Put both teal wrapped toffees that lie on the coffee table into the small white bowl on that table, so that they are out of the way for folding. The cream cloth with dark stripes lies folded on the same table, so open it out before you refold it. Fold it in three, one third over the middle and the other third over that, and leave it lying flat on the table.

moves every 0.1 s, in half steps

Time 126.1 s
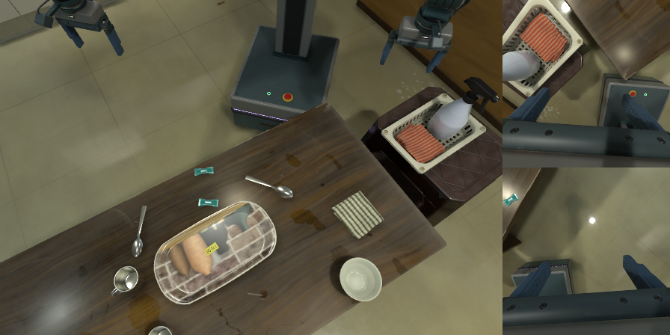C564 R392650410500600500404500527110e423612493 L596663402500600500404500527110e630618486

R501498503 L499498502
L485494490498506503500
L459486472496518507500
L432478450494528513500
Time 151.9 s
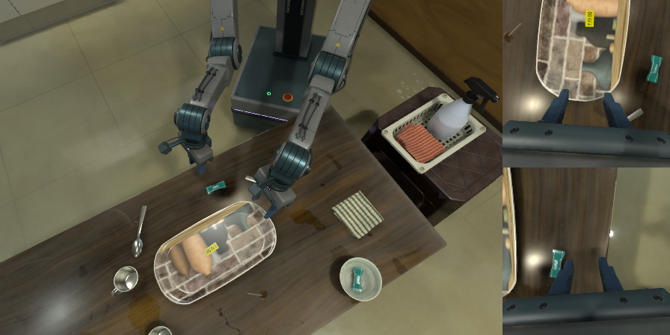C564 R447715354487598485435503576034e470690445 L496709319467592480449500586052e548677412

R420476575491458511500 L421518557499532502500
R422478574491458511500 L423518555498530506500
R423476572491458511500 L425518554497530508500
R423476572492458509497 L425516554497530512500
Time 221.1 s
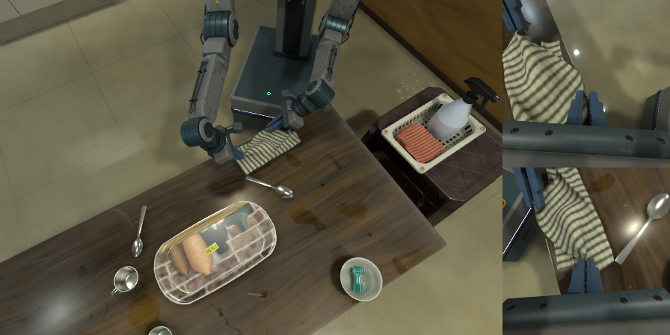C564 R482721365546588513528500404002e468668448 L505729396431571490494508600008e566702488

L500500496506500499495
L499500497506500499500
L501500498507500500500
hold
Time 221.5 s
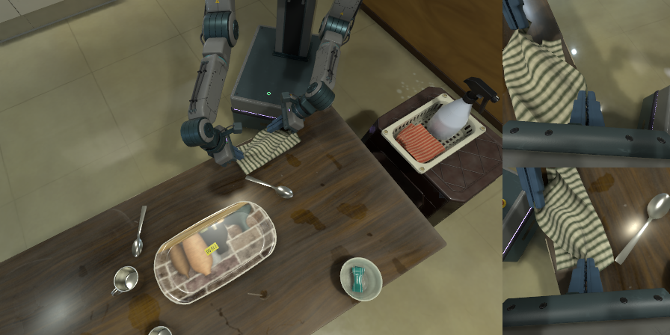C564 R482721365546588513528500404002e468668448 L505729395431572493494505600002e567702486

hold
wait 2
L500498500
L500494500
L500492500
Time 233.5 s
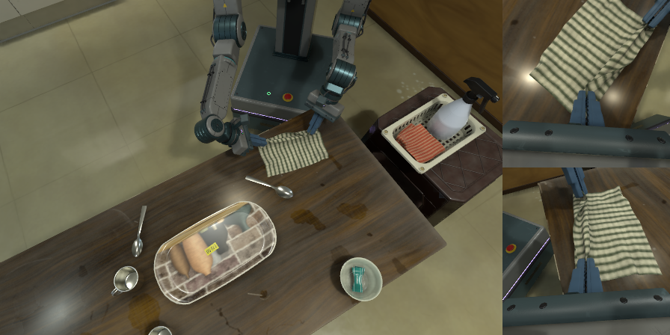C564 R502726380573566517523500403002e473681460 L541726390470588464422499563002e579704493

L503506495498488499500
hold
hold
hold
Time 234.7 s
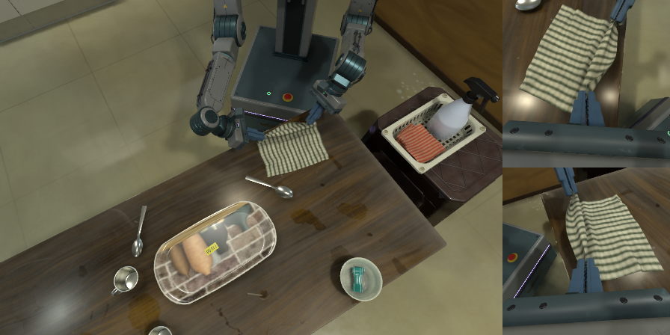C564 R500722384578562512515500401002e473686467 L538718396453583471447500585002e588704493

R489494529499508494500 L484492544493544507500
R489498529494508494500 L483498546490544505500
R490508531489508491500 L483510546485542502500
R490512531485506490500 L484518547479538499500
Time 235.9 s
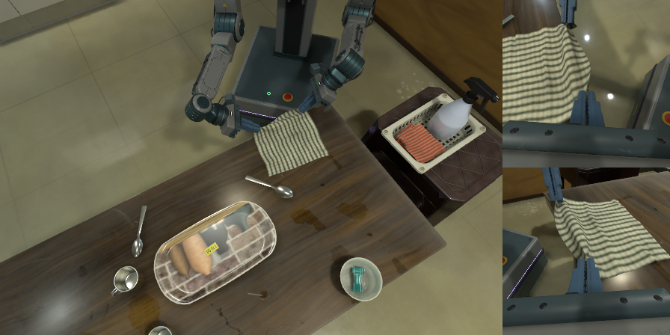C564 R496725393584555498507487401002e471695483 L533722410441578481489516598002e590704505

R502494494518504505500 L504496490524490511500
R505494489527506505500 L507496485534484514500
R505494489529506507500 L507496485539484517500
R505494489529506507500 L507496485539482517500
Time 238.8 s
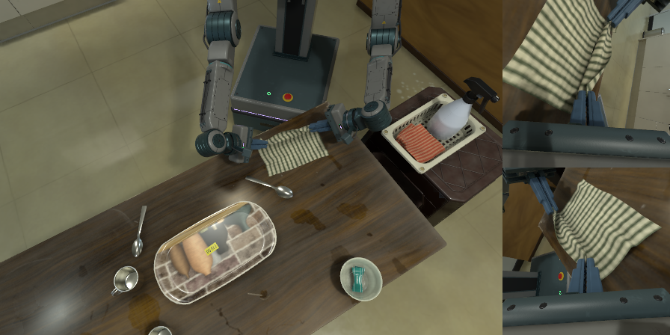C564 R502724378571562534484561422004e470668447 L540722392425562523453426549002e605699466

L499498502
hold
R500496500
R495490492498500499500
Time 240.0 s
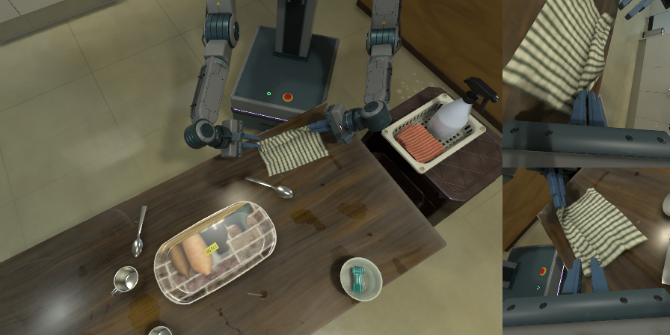C564 R496718377574564523497537407013e468675454 L540722392425562523453426549002e605699466

R495494535465488488497
R496496533467488489500
R498496529471490489500
R499496521481494493500
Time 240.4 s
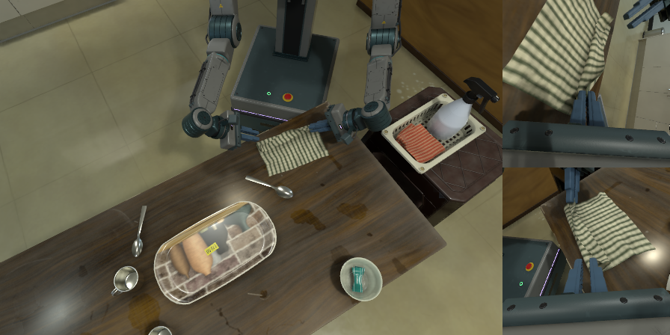C564 R496718382577562515505518402010e469683463 L540722392425562523453426549002e605699466

hold
hold
hold
R509506486489490498510
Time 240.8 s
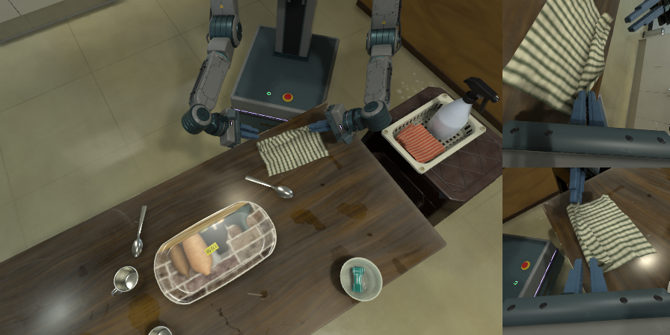C564 R495717383578562514507514401010e470684465 L540722392425562523453426549002e605699466

R517512473480482494514
R524520466477478495500
R525526471481482497500
R524530484
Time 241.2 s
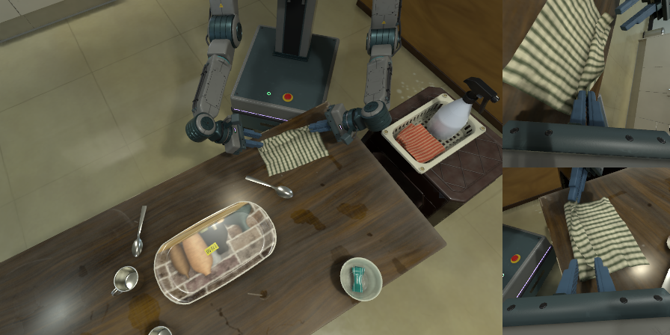C564 R499721378578561516518503402024e470680459 L540722392425562523453426549002e605699466

R523530498
R515520502
R508510503498500499500
hold
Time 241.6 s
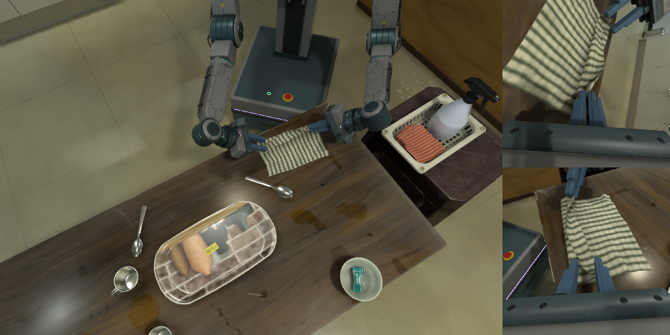C564 R502725378577561516519500402024e471679458 L540722392425562523453426549002e605699466

R499498502500500500490
hold
hold
hold
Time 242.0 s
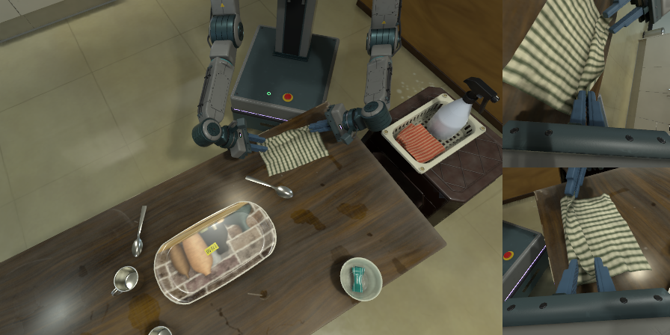C564 R502725378577561516519500402024e471679458 L540722392425562523453426549002e605699466

hold
hold
R499496502498500499486
hold
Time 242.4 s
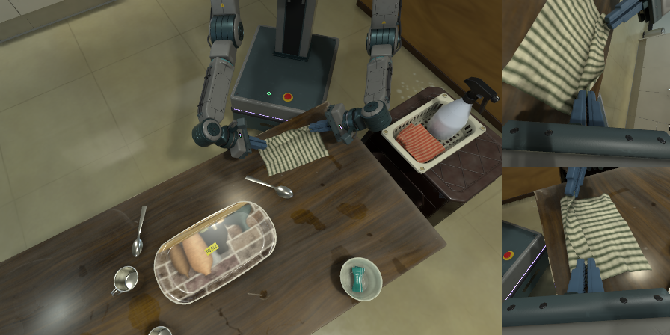C564 R502725378577561516519500402001e471679458 L540722392425562523453426549002e605699466

R499498502
hold
hold
hold
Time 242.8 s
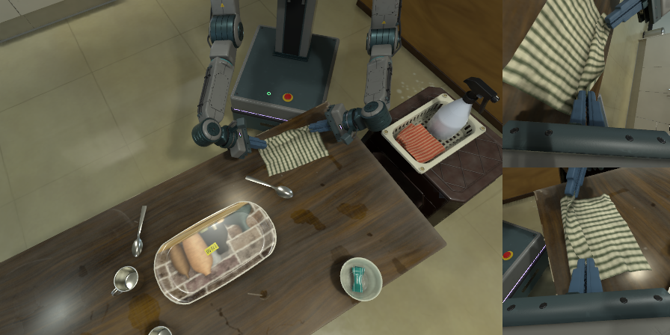C564 R502725378578561515519500402001e471679458 L540722392425562523453426549002e605699466

R496482507501502498500 L496494510487504499500
R493468512500504496500 L494490517473506497500
R488458519502506494500 L492488523463508498500
R489456521500508493500 L491488525459508498500
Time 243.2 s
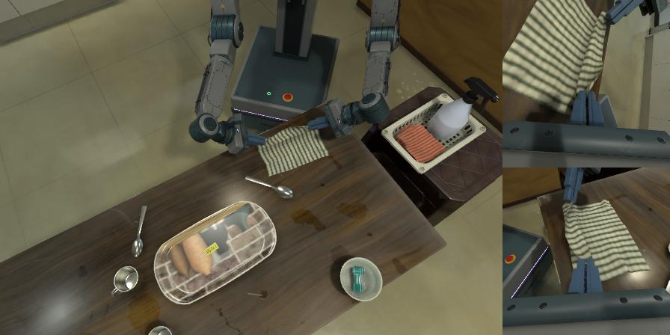C564 R500721380579559514517500401001e471681461 L539721394427566516454435560002e605700470

R488462523501508491500 L490490527458510499500
R488468526501508491500 L490492527458510499500
R486476529498506492500 L489494529459512498500
R485484531494506494500 L489498529461514494500
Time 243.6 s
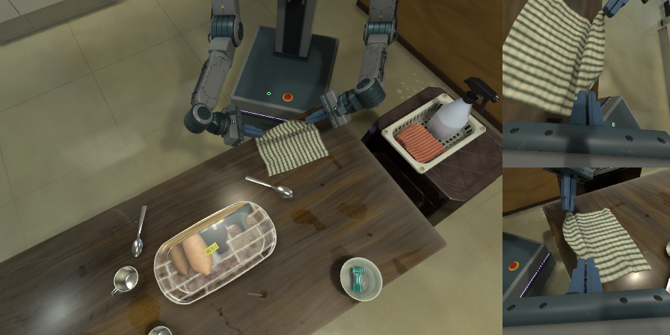C564 R498716384582556510512499401001e470685467 L538721399428569504458452577002e605701479

R485492535492504495500 L488500530462516493500
R484498537492504495500 L489502533462518493500
R484502540493504493500 L489502533460518492500
R484506540492504495500 L489504533462516493500
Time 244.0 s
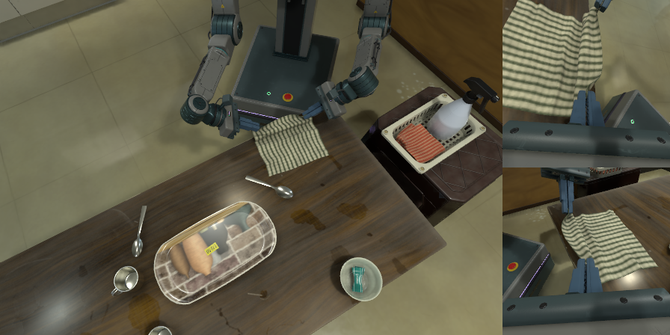C564 R496716390584554505510494401001e470690474 L536721404431572495465473590002e602703489

R485508538492504495500 L488504530465514492500
R488506530495504497500 L489504524473512495500
R495500511506504499500 L495502511494504498500
R504496490518506505500 L503498495515496502500
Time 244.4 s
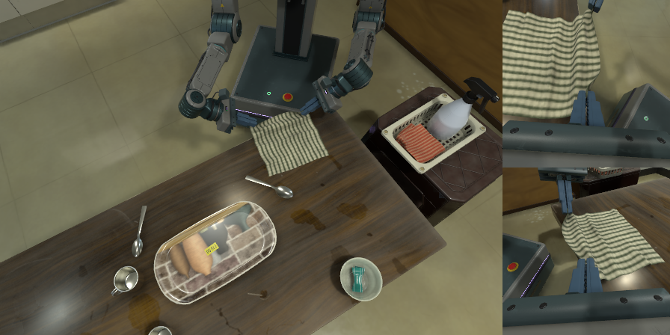C564 R494717394585552502507493400001e469694481 L534722407433573490469485594002e599703497

R509494475527506505500 L508498484531490508500
R512492470531506508500 L508498479539486510500
R512494470532506509500 L508498479540486511500
R512494470531506510500 L508498479541486510500
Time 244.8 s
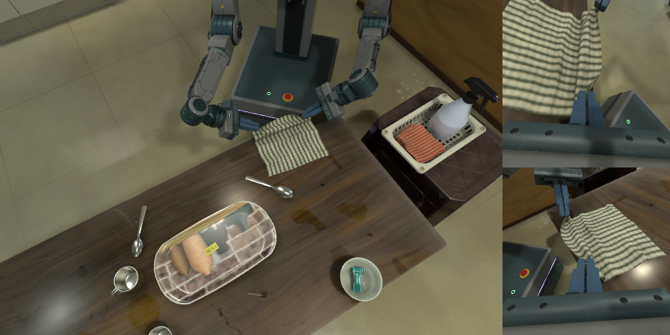C564 R496716389583555509503511401001e469690473 L535722404429570500464463586002e602703489

R512500465531506510500 L508500479541486507500
R514504464531506510500 L508500479542486505500
R514510459533508511500 L507502481540486504500
R515514457532508513500 L507502481541486502500
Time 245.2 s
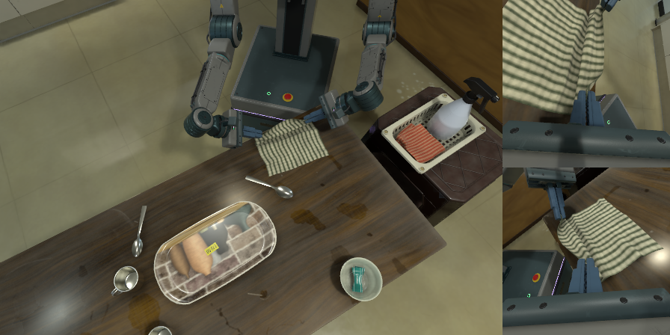C564 R498718382580558517498530405001e470683464 L537723400426567511459443571002e604702480

R515520457532508513500 L507504481539486501500
R515526457529508514500 L507506481538488500500
R516530460526508514500 L507506481534490498500
R512532465522508514500 L506506483530492498500
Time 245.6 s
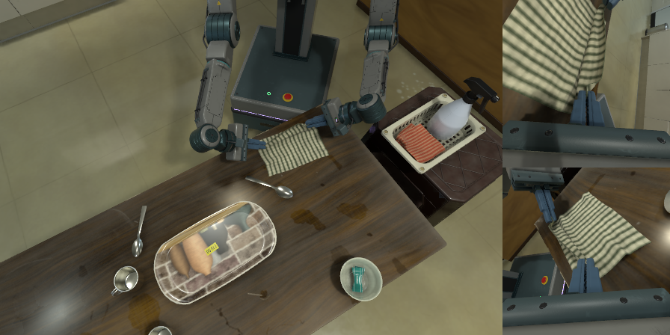C564 R501723375576560524491546412001e469673452 L538724397425563520454429554002e604700473

R509522478 L505504489
R502510489507502504500
L500498500503500499500
hold
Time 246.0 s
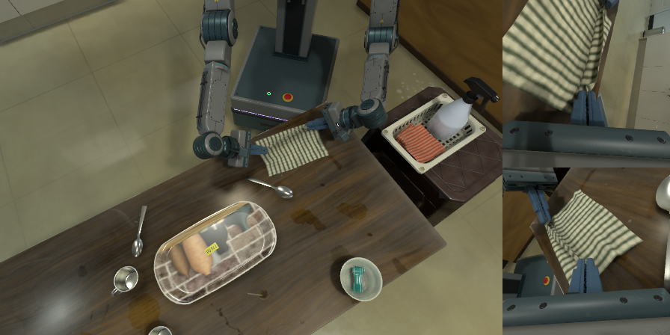C564 R502725372575561526489550414001e468665445 L539725396425562523453426549002e604700470

hold
R499498502499502502500
hold
hold
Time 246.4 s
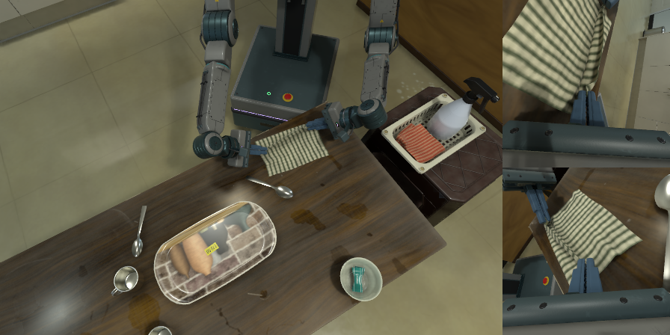C564 R502725372575562525488549414001e468666445 L539725396425562523453426549002e604700470

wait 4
R500496504
hold
hold
hold
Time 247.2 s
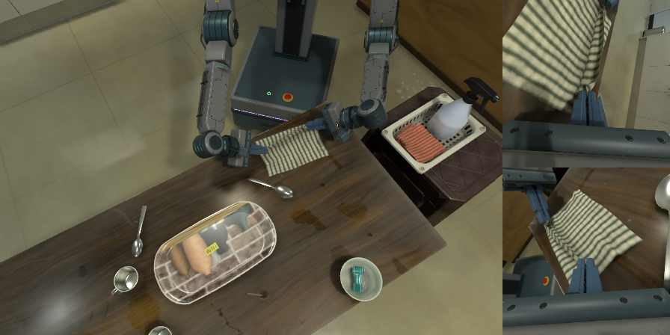C564 R502725373575562525488549414001e468666446 L539725396425562523453426549002e604700470

R501500498489498498500 L501500498497500498500
R504504493478498498500 L503502495495500497500
R505506489468498499500 L503502492492498497500
R505506489468498499511 L503502492492498497510
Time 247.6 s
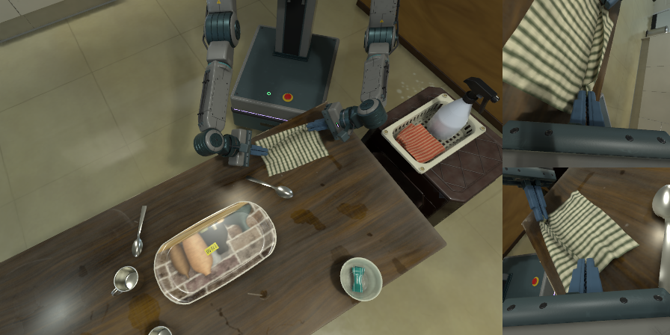C564 R503726371575564518489538408001e469669449 L539725395426564521452428551002e604700470

R504504493477498499500
L501500498497500498500
hold
hold
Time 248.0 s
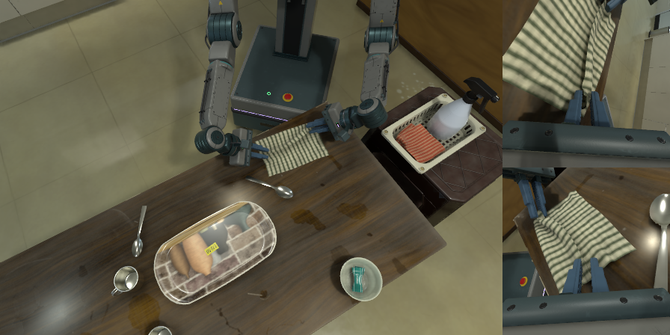C564 R503727370575565514490531406012e471672451 L539726394427565520451430552012e604700470

R499496502
R499496502498500499500 L500496500497500501500
R500498500494498498500 L502498494486504496500
R500498496489496498500 L504500486474508493500
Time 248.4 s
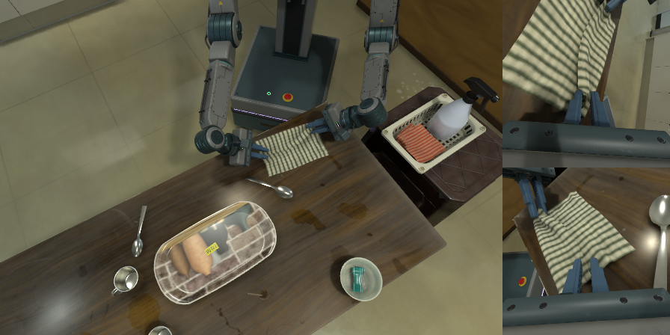C564 R503727370575565513491530405012e471672451 L539726393428567518451432555012e604700470

R502500494485494498500 L507502481464510489500
R502498494483494497500 L508502479461512487500
R503498495483494497500 L508502477461512487500
R503498495485496498500 L508500477462514485500
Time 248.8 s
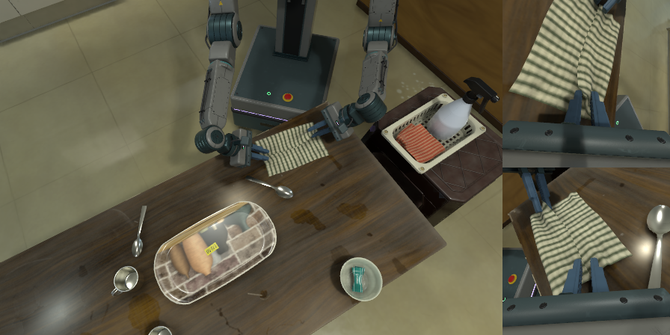C564 R504727369576564510495521402012e471673452 L541727390433574507452450572012e603700471

R502498497485496498500 L509502475461516483500
R502498497485496498500 L509502475461516483500
R502496497485496498500 L509498475464516482500
R504490493485496498506 L508492477464514482506
